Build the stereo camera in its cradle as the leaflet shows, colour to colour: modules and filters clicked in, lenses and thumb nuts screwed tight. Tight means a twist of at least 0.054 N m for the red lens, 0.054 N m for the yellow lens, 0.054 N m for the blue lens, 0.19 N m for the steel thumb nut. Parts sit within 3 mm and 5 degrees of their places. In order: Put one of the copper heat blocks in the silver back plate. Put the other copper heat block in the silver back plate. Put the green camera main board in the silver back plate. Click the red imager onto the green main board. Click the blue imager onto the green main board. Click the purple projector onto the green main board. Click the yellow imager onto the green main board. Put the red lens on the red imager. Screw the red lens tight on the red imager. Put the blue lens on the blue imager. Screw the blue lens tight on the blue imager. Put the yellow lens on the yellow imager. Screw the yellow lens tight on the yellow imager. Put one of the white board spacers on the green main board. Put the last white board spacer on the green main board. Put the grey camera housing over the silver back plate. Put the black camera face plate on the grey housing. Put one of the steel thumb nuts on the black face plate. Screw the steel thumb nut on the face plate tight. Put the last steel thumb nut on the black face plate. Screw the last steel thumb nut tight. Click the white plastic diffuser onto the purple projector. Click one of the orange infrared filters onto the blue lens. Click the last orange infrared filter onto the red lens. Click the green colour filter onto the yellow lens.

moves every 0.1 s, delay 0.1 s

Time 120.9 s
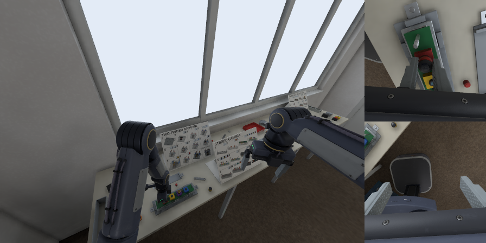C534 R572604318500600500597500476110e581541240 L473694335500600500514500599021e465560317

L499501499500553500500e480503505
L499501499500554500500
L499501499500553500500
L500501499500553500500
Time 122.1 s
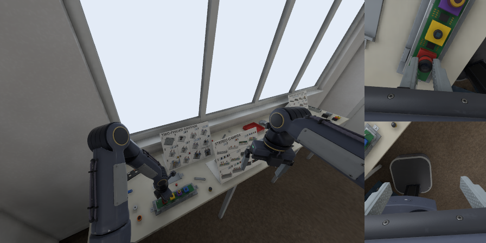C534 R572604318500600500597500476110e581541240 L473694334500600500554500416021e441565321

L500501498500554500500e481510504
L500501498500554500500
L500501498500553500500
L500501498500554500500
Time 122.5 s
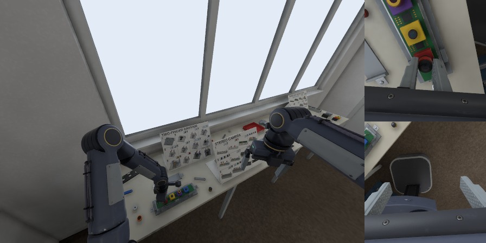C534 R572604318500600500597500476110e581541240 L473694334500600500476500403021e434569322

L500501498499554500500
L500501498499553500500
L500501498500553500500
L500501498500553500500
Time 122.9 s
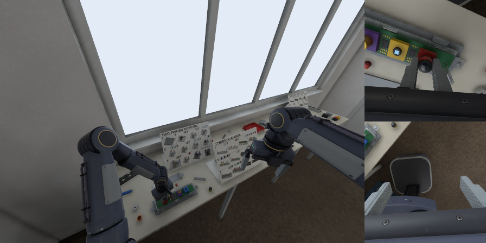C534 R572604318500600500597500476110e581541240 L473694335500600500412500452021e429572323

L499501498500552500500
L499501498499553500500e488510502
L499501498499553500500
L500501498500553500500
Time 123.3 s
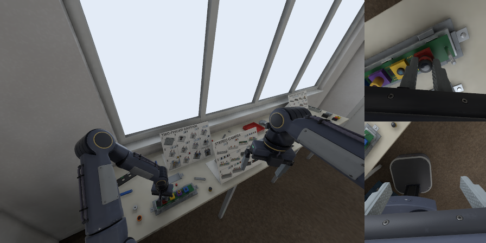C534 R572604318500600500597500476110e581541240 L473694335500600500404500530021e425575323

L500501498500554500500
L500501498499553500500
L499501498499541500500
L499501498500519500500
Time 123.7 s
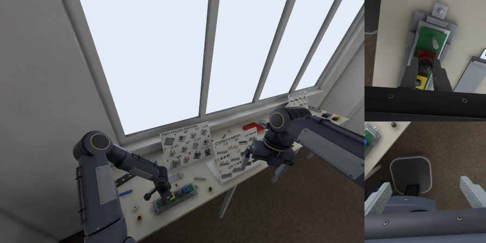C534 R572604318500600500597500476110e581541240 L473694335500600500450500586021e422577324

L499501498500505500500
hold
hold
L499501498500499500514
L499501498500499500508
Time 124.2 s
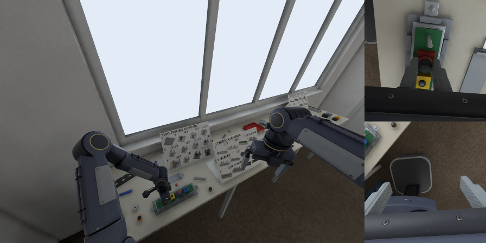C534 R572604318500600500597500476110e581541240 L473694335500600500454500589021e422577324

hold
hold
hold
L500499499500499500496
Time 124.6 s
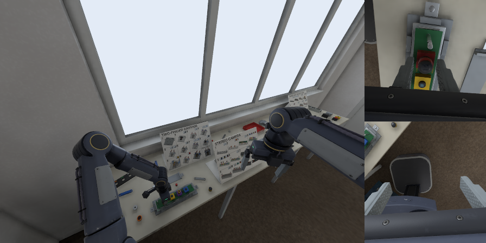C534 R572604318500600500597500476110e581541240 L473695334500600500454500589030e422577324

hold
hold
L500500499500488500500e499502501
L500500499500467500500
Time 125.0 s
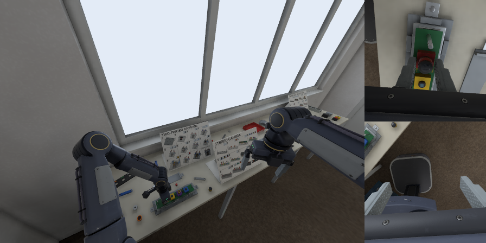C534 R572603318500600500597500476110e581541240 L473694334500600500451500587031e422577324

L500500499500453500500
L500499499500449500500
L500499499500447500500
L500499499500447500503
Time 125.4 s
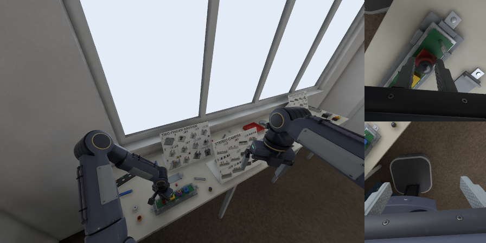C534 R572604318500600500597500476110e581541240 L473695334500600500406500535031e425575324

L500499499500448500500e506496500
L500499499500448500500
L500499499500448500496
L500499499500447500500
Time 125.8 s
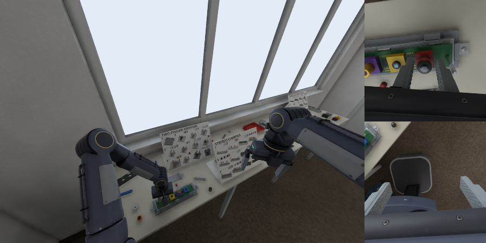C534 R572604318500600500597500476110e581541240 L473695334500600500409500458034e429572323

L500499499500447500500
L500500499500449500500
L500500499500449500500e510496500
L500499499500447500500
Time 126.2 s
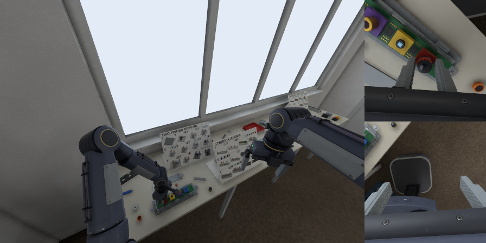C534 R572604318500600500597500476110e581541240 L473695334500600500467500406030e433569323

L500499499500448500500
L500499499500448500500
L500499499500448500500
L500499499500448500500
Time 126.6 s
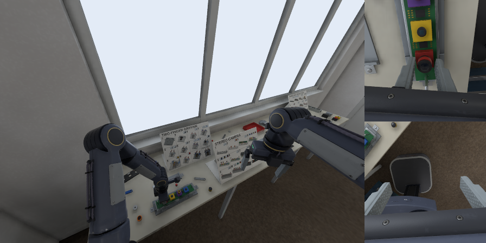C534 R572604318500600500597500476110e581541240 L473695334501600500545500410030e440566322

L500500499500448500500
L500500499500448500500
L500499499500447500500e514496498
L500499499500448500500
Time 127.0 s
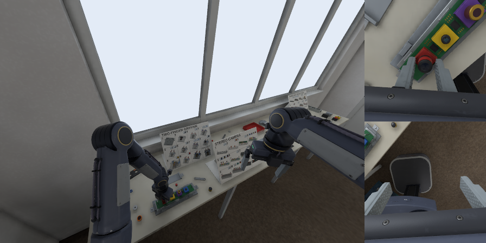C534 R572604318500600500597500476110e581541240 L473695334500600500595500470030e448563321

L499500499500448500500
L500500500500448500500
L500499500500449500500
L500499499500449500500
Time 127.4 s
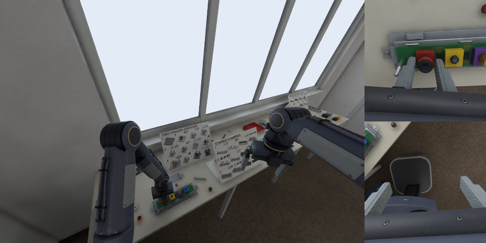C534 R572604318500600500597500476110e581541240 L473695334500600500589500546030e456561319

L500499499500447499500
L499499499500448500500
L499500499500448500500
L500500499501448500500
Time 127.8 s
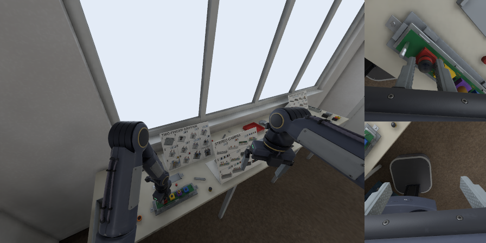C534 R572604318500600500597500476110e581541240 L473695334500600500528500596030e463560318

L500499499500449500500
L500499499500448500500
L499499499500447500500e512500497
L499499499500449500500
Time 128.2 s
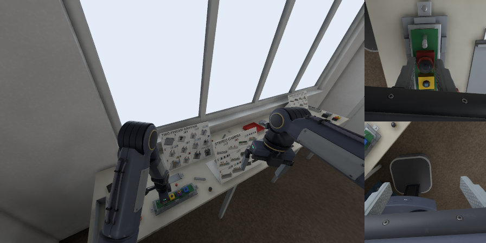C534 R572604318500600500597500476110e581541240 L473694334500600500451500587030e469560316

L500500499500461500500
L500500500500481500500
hold
hold
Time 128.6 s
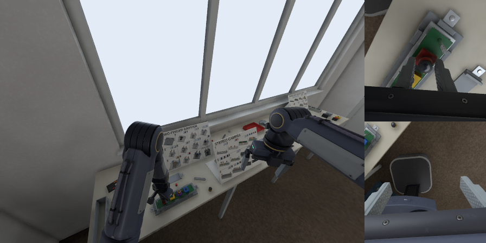C534 R572604318500600500597500476110e581541240 L473694334500600499417500556030e472560315

hold
L500499499501500500496
hold
hold
hold
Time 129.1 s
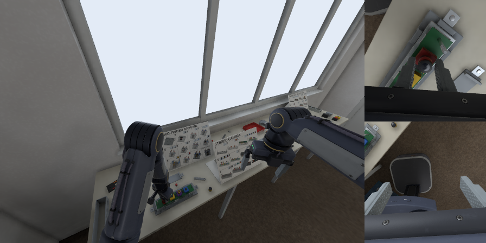C534 R572604318500600500597500476110e581541240 L473694334500600500417500556030e472560315

hold
L500500499500500500496
hold
L499499499500500500496
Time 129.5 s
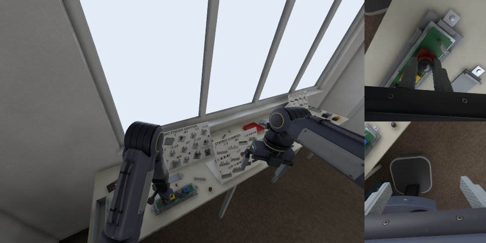C534 R572604318500600500597500476110e581541240 L473694334500600500417500556023e472560315

L499499499
hold
L500500499500512500500
L500500499500533500496
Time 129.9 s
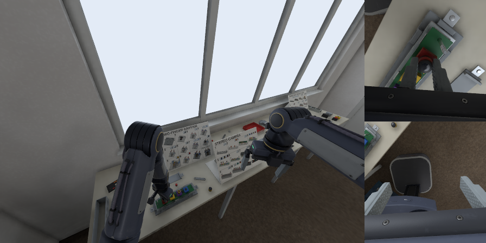C534 R572604318500600500597500476110e581541240 L473694334500600500418500558021e471560315

L500500499500548500500
L499500499500553500500e484501505
L499501499500552500500
L500501499500551500500
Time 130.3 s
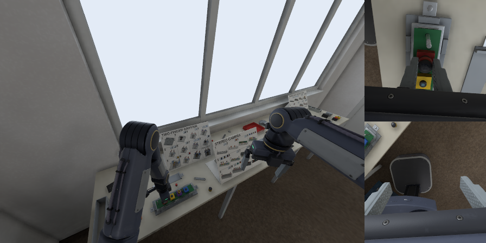C534 R572604318500600500597500476110e581541240 L473695334500600500477500597021e466560317

L500501499500551500500
L500501499500552500500e482503505
L500501499500551500500
L500501499500552500500
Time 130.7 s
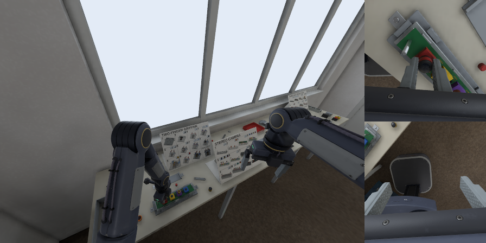C534 R572604318500600500597500476110e581541240 L473695334500600501553500585021e459560318

L500501499500551500500
L500501499499551500500
L500501499499553500500
L500501499500552500500
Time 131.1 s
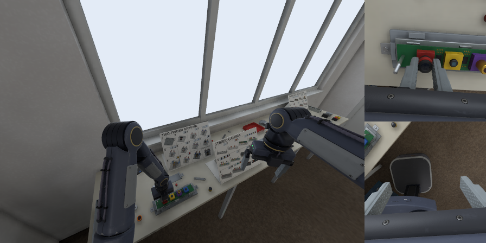C534 R572604318500600500597500476110e581541240 L473695334500600500598500522021e451562320

L500501499500552500500
L500501499500552500500e477509504
L500501499500553499500
L500501499500553499500
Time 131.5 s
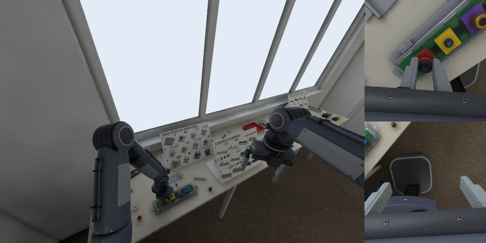C534 R572604318500600500597500476110e581541240 L473694334500600500584500445021e442565321

L500501498500552500500
L500501498500551500500
L500501498500552500500
L500501498500552500500
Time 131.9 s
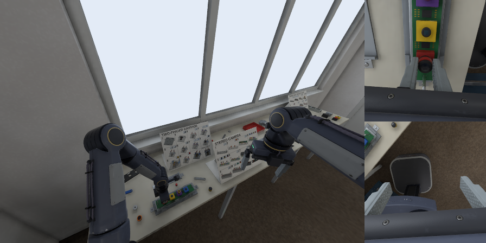C534 R572603318500600500597500476110e581541240 L473694334500600500519500402021e435568322

L500501498500552500500
L500501498499552500500
L500501498499553500500
L500501498500552500500
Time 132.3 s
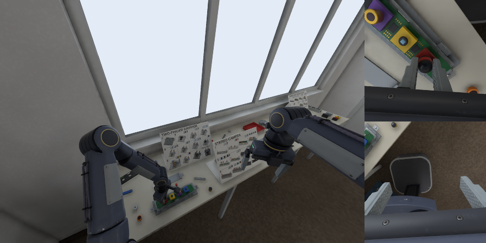C534 R572603318500600500597500476110e581541240 L473694334500600500442500418021e430571323

L500501498500552500500
L500501498500553500500e488510503
L500501498500553500500
L500501498500551500500
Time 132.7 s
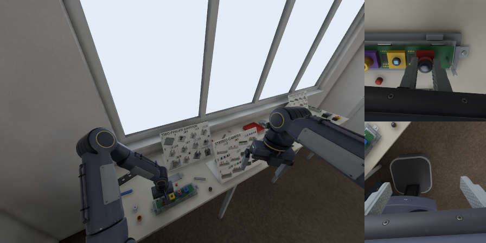C534 R572603318500600500597500476110e581541240 L473694334500600500403500475021e427573323

L500501498499551500500
L500501498499551500500
L500501498500553500500
L500501498500553500500e491510502
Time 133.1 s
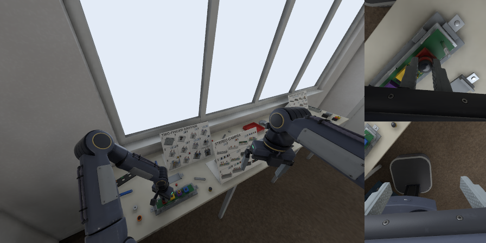C534 R572604318500600500597500476110e581541240 L473695334500600500419499559021e423576324

L500501498499541500500
L500501498499518500500
L500501498500504500500
hold
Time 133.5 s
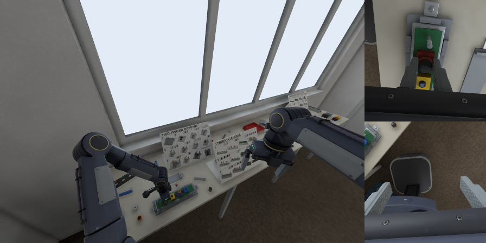C534 R572604318500600500597500476110e581541240 L473695335499600500456499590021e421578324

hold
L500501498499499500515
L500501498499499500509
hold
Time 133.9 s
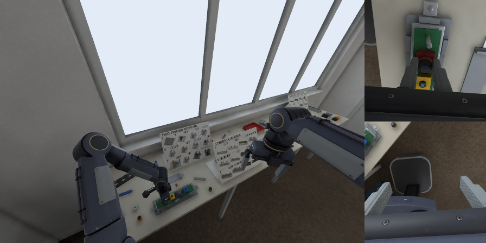C534 R572604318500600500597500476110e581541240 L473695335499600500456500590022e421579324

hold
L500499499500488500496
L500499499500467500500
L500499499500453500500
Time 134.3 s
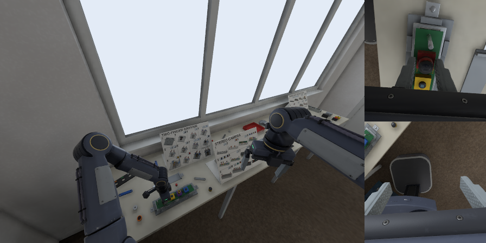C534 R572604318500600500597500476110e581541240 L473695334499600500444500583030e422578324

L500499499500448500497
L500499499500448500500
L500500499500447500500e506496500
L500500499500448500500
